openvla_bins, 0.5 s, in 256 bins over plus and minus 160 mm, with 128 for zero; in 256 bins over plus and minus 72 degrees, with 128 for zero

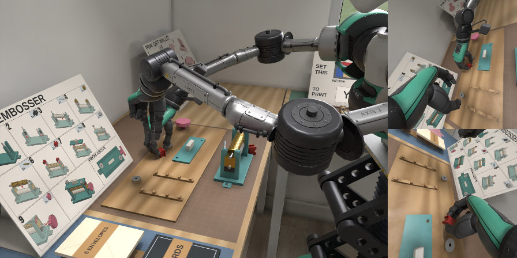R -105 63 1112, -1 91 42, -77 27 -59, 17, tips 15 29 125, 24 61 126, 7 61 126, -10 40 66, -21 39 60. L -102 2 898, -1 91 42, 41 39 -83, 40, tips 15 -19 124, 23 -74 125, 6 -74 125, -10 -40 66, -21 -39 60. Base. Camera 1295, 1 -91 -42

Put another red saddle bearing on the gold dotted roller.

128 123 125 128 128 128 0 130 151 119 126 119 124 127 117 123 128 128 124 128 128 125 128 128 128 128 128 128 106 128 128 128 128 128 128 128 128 128 128 128 128 128 128 128 128 128 128
